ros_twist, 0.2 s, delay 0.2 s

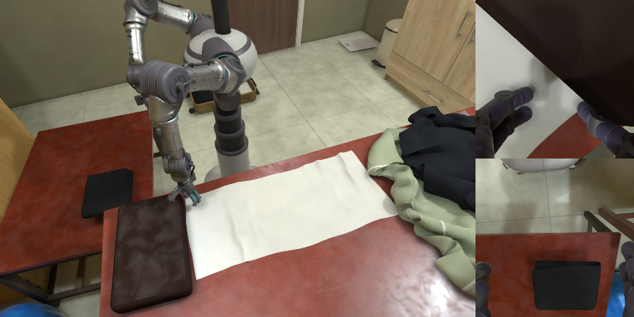R 273 40 861, 0 0 -100, 0 100 0, 83, tips 0 -50 96, 8 49 97, -8 49 97. L 221 361 759, 0 0 -100, 57 -82 0, 29, tips 0 21 96, 8 -19 96, -8 -20 96. Camera 167 888 1472, -14 -66 -74, -95 29 -8

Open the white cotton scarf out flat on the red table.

right_twist: {linear: {x: 0.000, y: 0.000, z: 0.000}, angular: {x: 0.00, y: 0.00, z: 0.00}}
right_gripper: {position: 0.083}
right_thumb: {thumb_x: 0.000, thumb_y: 0.000, thumb_z: 0.000}
right_index: {index_x: 0.000, index_y: 0.000, index_z: 0.000}
right_middle: {middle_x: 0.000, middle_y: 0.000, middle_z: 0.000}
left_twist: {linear: {x: 0.000, y: 0.001, z: -0.019}, angular: {x: 0.00, y: 0.00, z: 0.00}}
left_gripper: {position: 0.030}
left_thumb: {thumb_x: 0.000, thumb_y: 0.000, thumb_z: 0.000}
left_index: {index_x: 0.000, index_y: 0.000, index_z: 0.000}
left_middle: {middle_x: 0.000, middle_y: 0.000, middle_z: 0.000}
